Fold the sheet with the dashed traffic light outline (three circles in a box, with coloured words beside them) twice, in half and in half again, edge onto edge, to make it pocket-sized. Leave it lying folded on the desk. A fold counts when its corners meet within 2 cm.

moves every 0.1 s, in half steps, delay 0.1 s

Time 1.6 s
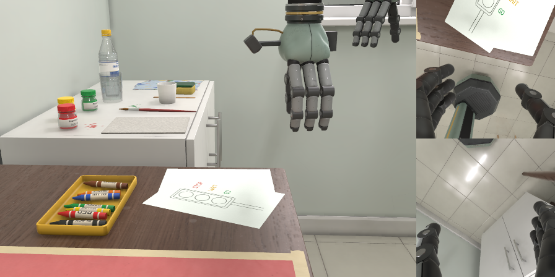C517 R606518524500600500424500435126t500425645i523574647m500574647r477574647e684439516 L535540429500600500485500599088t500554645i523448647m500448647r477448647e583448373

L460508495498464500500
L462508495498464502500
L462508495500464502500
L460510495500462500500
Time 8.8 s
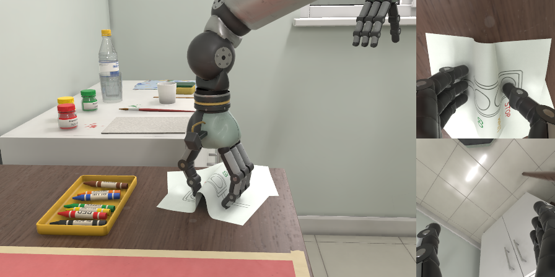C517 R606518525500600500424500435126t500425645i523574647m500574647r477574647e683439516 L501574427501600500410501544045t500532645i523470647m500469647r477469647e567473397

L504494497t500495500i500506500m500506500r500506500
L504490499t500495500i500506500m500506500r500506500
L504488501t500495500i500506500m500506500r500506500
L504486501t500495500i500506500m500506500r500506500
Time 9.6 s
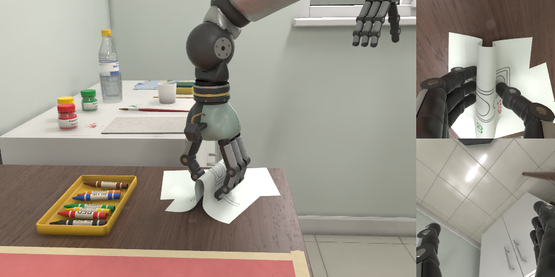C517 R606518524500600500424500435126t500425645i523574647m500574647r477574647e684439516 L501569426501600500410501544021t500522645i523484647m500483647r477482647e568470397

L504474499t500495500i500506500m500506500r500506500
L504472499t500495500i500505499m500506499r500506499
L504470499t500495500r500505499
L502468502t500495500i500502500
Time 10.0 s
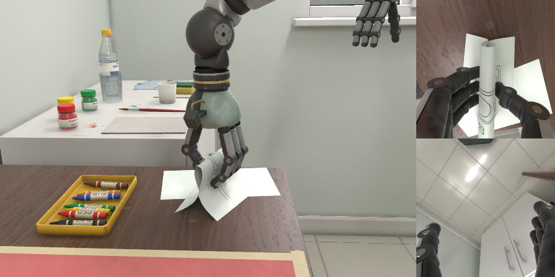C517 R606518524500600500424500435126t500425645i523574647m500574647r477574647e684439516 L501563426501600500410501544009t500516645i523489646m500489646r477488646e568467396

L502466502t500495500m500501500r500502500
L504466499t500496498i500502499m500502499r500502499
L504478499t500488495i500507497m500507498r500507498
Lt500484492i500510496m500510496r500510496
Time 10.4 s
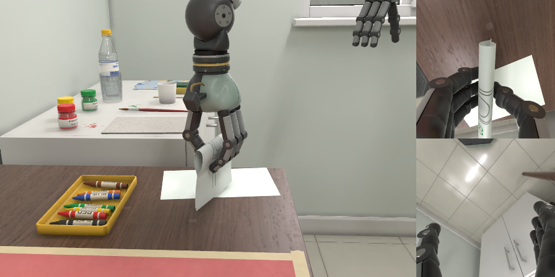C517 R606518524500600500424500435126t500425645i523574647m500574647r477574647e684439516 L501557427501600500410501544001t500510643i523492646m500492646r477492646e570464397

Lt500488495i500507498m500507498r500507498
Lt500492496i500503499r500503499
Lt500495498i500500501m500506499r500500501
Lt500497499i500499501m500505499r500499501
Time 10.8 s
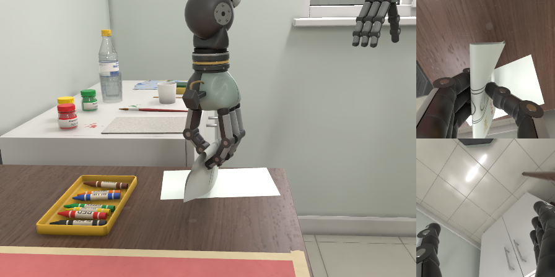C517 R606518524500600500424500435126t500425645i523574647m500574647r477574647e684439516 L501557426501600500410501544000t500508643i523497644m500491646r477497644e569464397

Lt500498500i500498501m500504499r500498501
Lt500499500
Lt500500501m500503499r500498501
Lt500501501i500499501
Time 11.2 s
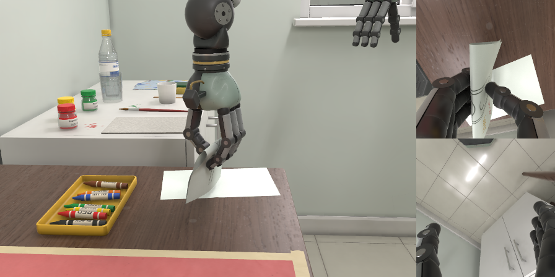C517 R606518524500600500424500435126t500425645i523574647m500574647r477574647e684439516 L501557427501600500410501544000t500509644i523495645m500492647r477495645e569464397

Li500499501
Lm500502500
Lt500501500
hold
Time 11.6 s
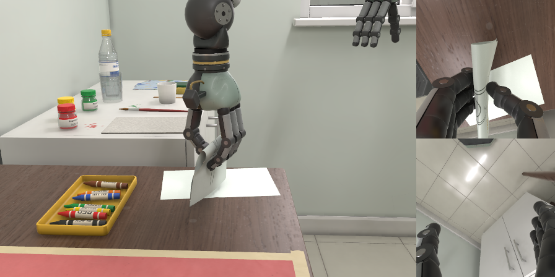C517 R606518524500600500424500435126t500425645i523574647m500574647r477574647e684439516 L501557427501600500410501544000t500510644i523494646m500493647r477494646e569464397

hold
L501498496501500504500
L496498489503496516500
L491498481507492527500
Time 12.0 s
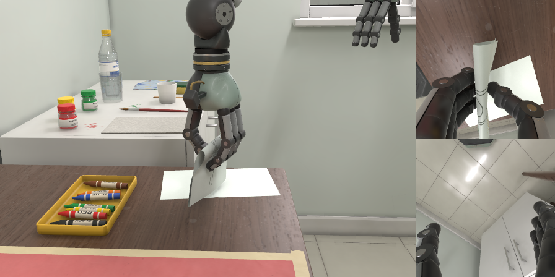C517 R606518525500600500424500435126t500425645i523574647m500574647r477574647e684439516 L500558425496600500410496543000t500511644i523494646m500493647r477494646e570464392

L490496477510490533500
L490498477510488535500
L489498482508488535500e517536414
L491498481508488535500e518546420
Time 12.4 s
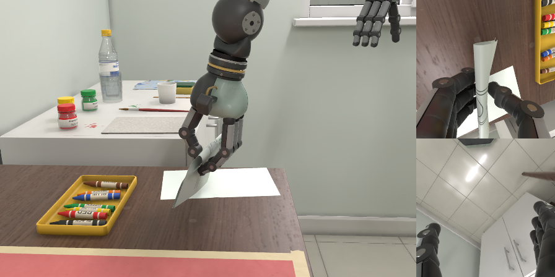C517 R606518524500600500424500435126t500425645i523574647m500574647r477574647e684439516 L497557420471595506411470534000t500511644i523494646m500493647r477494646e574468371

R502500502 L491498481510488535500
L493498481510490535500
L495498483507490529500
L496500487507492525500e514596455
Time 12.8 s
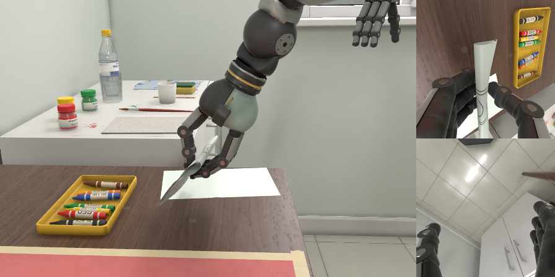C517 R606518524500600500424500435126t500425645i523574647m500574647r477574647e684440516 L494557416448585509418447523000t500511644i523494646m500493647r477494646e579483354

L496498491504494524500e520642466
L498500490507492525500e531666478
L497504474507488529500
L499500470508486533500
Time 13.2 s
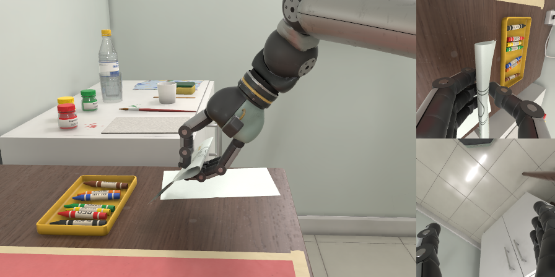C517 R606518525500600500424500435126t500425645i523574647m500574647r477574647e684440516 L492558415434575510427434517000t500511644i523494646m500493647r477494646e583508349

L501500469508486535500
L510504468508488531500
L520510466504488524500
L528518475502492514500
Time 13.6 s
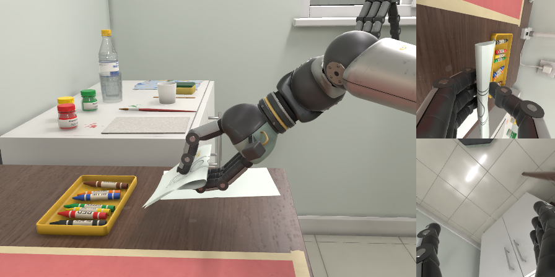C517 R606518524500600500424500435126t500425645i523574647m500574647r477574647e683440516 L493559407417556506444417505000t500511644i523494646m500493647r477494646e601531340

L532530488501498504500
L532534496499500496500
L531532501501500492500
L529526501500500490500
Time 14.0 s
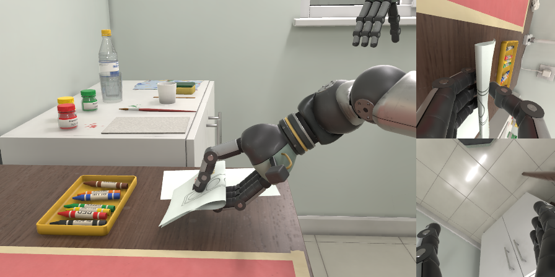C517 R606518525500600500424500435126t500425645i523574647m500574647r477574647e683440516 L500566405418557506443418504000t500511644i523494646m500493647r477494646e607534338

L524522500499500486500
L520520498498500480500
L516518499498500478500
L512510500499500482500
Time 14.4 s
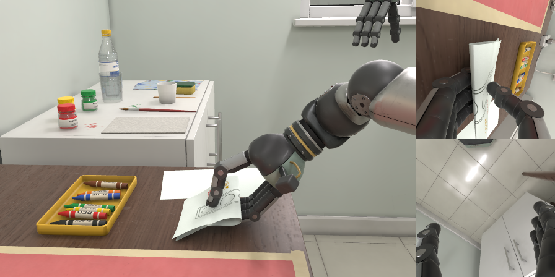C517 R606518525500600500424500435126t500425645i523574647m500574647r477574647e683440516 L504572405427568505432426505000t500511644i523494646m500493647r477494646e604536341

hold
hold
hold
hold
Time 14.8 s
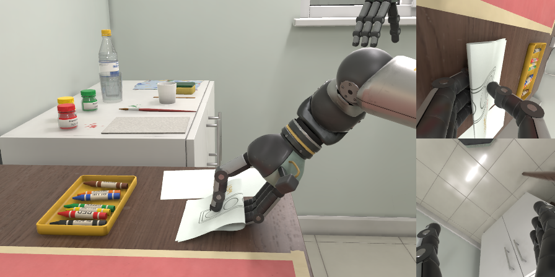C517 R606518524500600500424500435126t500425645i523574647m500574647r477574647e683440516 L505572405429571505430429505000t500511644i523494646m500493647r477494646e603535342

Lt500504501i500495501m500496500r500495501
Lt500516502i500482502m500483501r500482502
L504498499499500496500t500527501i500472501m500473500r500473501
L504498501499502484500t500526500i500477500m500478500
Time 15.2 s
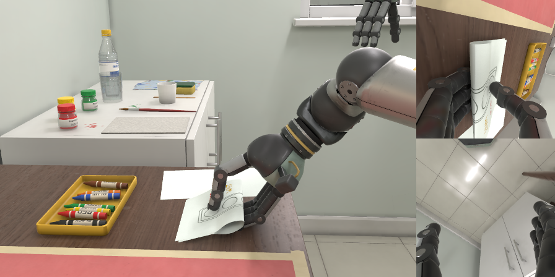C517 R606518525500600500424500435126t500425645i523574647m500574647r477574647e683440516 L504572405430571505429430505022t500522646i523483647m500483647r477483647e602534342

L508506501497502470500i500480499m500481499r500480499e439442521
L510510500497500462500i500479499m500478499r500478499e428400515
L511510496496500458500i500476499m500476499r500476499e431374512
L513510496496500458500i500476499m500476499r500477499e439362521
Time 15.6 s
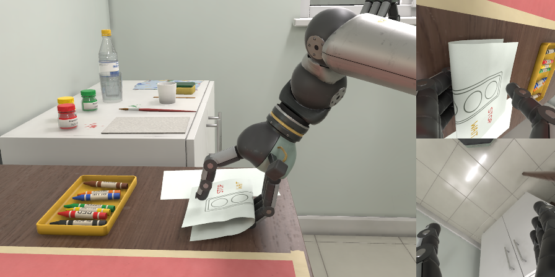C517 R606518525500600500424500435126t500425645i523574647m500574647r477574647e683440516 L505571406449586504414449506054t500540645i523468645m500468645r477468645e588515346

L515510493495500460500i500479500m500479500r500479500e449356532
L517510491496500464500i500482500r500483500e461358542
L514508489497500470500i500487501m500487501r500487501e472386546
L515506493498500478500m500492501r500492501e480436538
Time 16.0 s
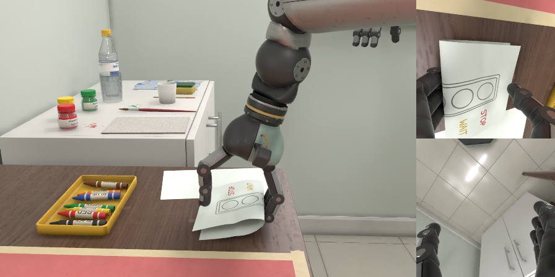C517 R606518525500600500424500435126t500425645i523574647m500574647r477574647e683440516 L508571405473596501404473507071t500540645i523451645m500452645r477452645e579486354

L514504498499500486500i500497502m500496502r500496502e488472524
L514504498501500492500i500501502m500501502r500500502e493486516
L514502498499500494500i500504502m500504502r500503502
L514502498499500494500i500505501m500505501r500505501
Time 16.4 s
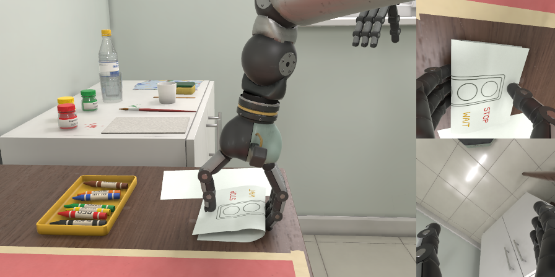C517 R606518524500600500424500435126t500425645i523574647m500574647r477574647e683440516 L510571405482598501402482507071t500540645i523451647m500451647r477451647e577481358

L512502498i500506500m500506501r500505501
L510500498500500498500i500507500m500506500r500505500
Lt500498499i500499499m500499499r500499499
Lt500487498i500504499m500504499r500504499
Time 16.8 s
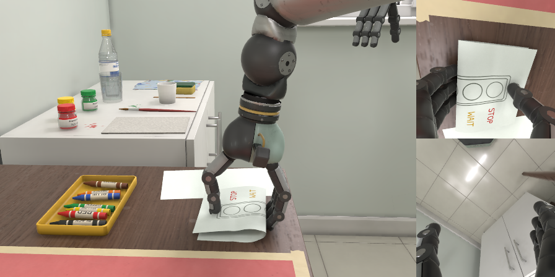C517 R606518525500600500424500435126t500425645i523574647m500574647r477574647e683440516 L511572405484599501401484506065t500540645i523457647m500457647r477457647e577481358

Lt500479496i500508499m500508499r500509499
Lt500481496i500509499m500510499r500510499
Lt500488498i500508500m500508500r500508500
Lt500496500i500506500m500506500r500506500
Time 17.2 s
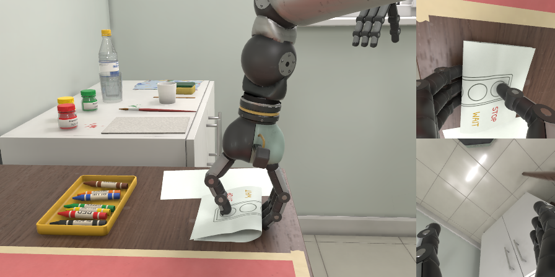C517 R606518525500600500424500435126t500425645i523574647m500574647r477574647e683440516 L511572405484599501402484507038t500521642i523465646m500465646r477465646e577481358

Lt500500502
L504492497501500494500m500503500r500503500
L504484497499500484500t500501502i500502500
L504474499498500480500t500501501
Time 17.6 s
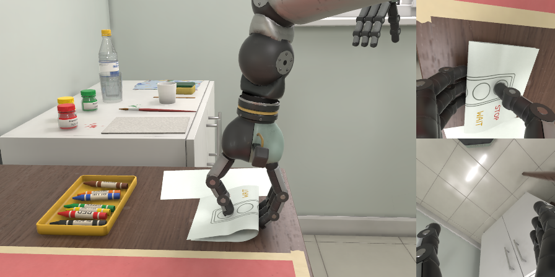C517 R606518524500600500424500435126t500425645i523574647m500574647r477574647e683440516 L511571404490599501401490507034t500521643i523468646m500469646r477469646e576478361

L504470499498502480500r500501500
L504470497499500486500m500501500
L502470500
L504478499t500508501i500502500m500502500r500502500
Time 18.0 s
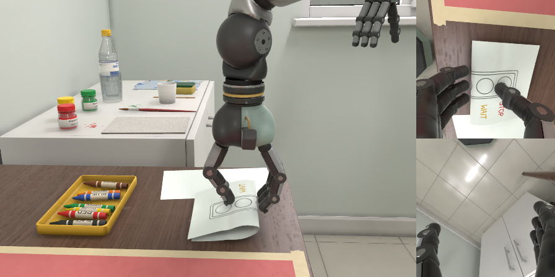C517 R606518525500600500424500435126t500425645i523574647m500574647r477574647e684440516 L512565405500600500400500507034t500522644i523469646m500470646r477470646e574472368

Lt500512501i500499500m500498500r500498500
Lt500514500i500495500m500494500r500494500
Lt500514500i500491500m500491500r500490500
hold
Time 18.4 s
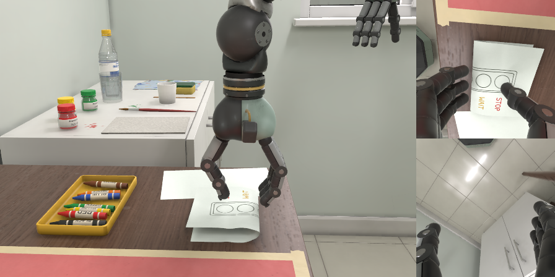C517 R606518525500600500424500435126t500425645i523574647m500574647r477574647e684440516 L512564405500600500400500507051t500535645i523466646m500466646r477466646e574472368

R504498499
hold
hold
hold
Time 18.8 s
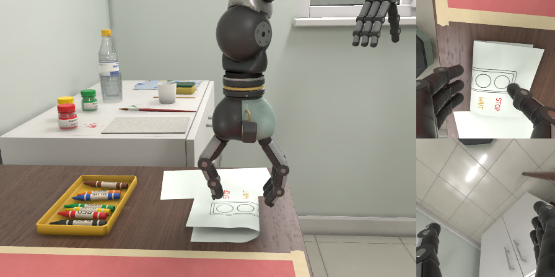C517 R606518524500600500424500435126t500425645i523574647m500574647r477574647e684439516 L512564405500600500400500507060t500540645i523461646m500462646r477461646e574472368

L498500500500502500500t500498500i500501500m500501500r500501500
L494504501500502498500t500495500i500505500m500505500r500505500
L492506503500502498500t500491500i500508500m500508500r500508500
L492508501500504498500t500495500i500506500m500505500r500510500
L494508501t500495500i500504500m500505500r500505500
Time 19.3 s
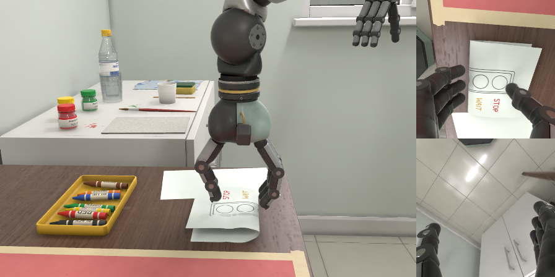C517 R606518525500600500424500435126t500425645i523574647m500574647r477574647e684440516 L510565405501600500400501508051t500535645i523466646m500467646r477466646e573471372

L496508501t500495500i500504500m500505500r500504500
L500510500t500497500i500501500m500501500r500501500
L502512500t500490498i500505499m500505499r500505499
L504514499t500498500i500502500m500501500r500501500
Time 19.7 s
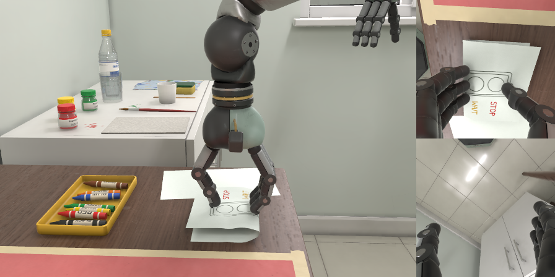C517 R606518525500600500424500435126t500425645i523574647m500574647r477574647e684439516 L509568406502600500400502510043t500531645i523470646m500470646r477471646e572472374

L504514499t500495499i500502500m500503500r500502500
L504514499t500502501i500500501m500500501r500499501
L504512499
L504506499
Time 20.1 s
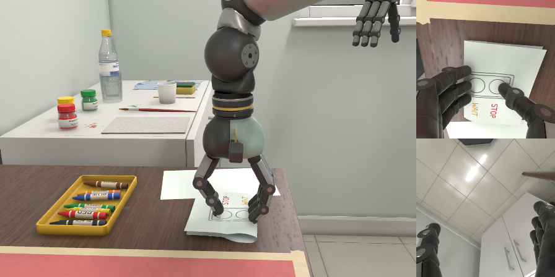C517 R606518525500600500424500435126t500425645i523574647m500574647r477574647e684439516 L509572405502600500400502510037t500528644i523472646m500472647r477472646e571473374

hold
Lt500501500
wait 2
L504500499
L504502499
